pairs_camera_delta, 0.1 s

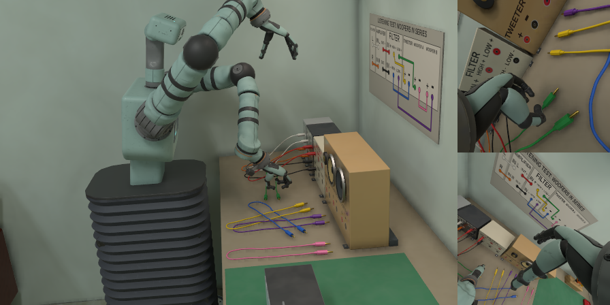R 151 -298 1590, 3 90 43, 100 -1 -5, 81, tips 13 -10 103, 18 89 104, 3 90 105. L 175 129 1816, 8 85 52, -100 8 2, 11, tips 14 -23 90, 14 -56 91, 5 -36 62. Base. Camera 1562, -9 -94 -33

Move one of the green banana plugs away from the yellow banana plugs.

R: position x=+0 y=+0 z=+0 | L: position x=+2 y=+14 z=+3 rotation rx=+0.0 ry=-1.0 rz=-0.3 grip=+1 thumb thumb_x=+0 thumb_y=+0 thumb_z=+0 index index_x=+0 index_y=+1 index_z=+0 middle middle_x=+0 middle_y=+0 middle_z=+0 | base forward=+0 left=+0 turn_left=+0.0
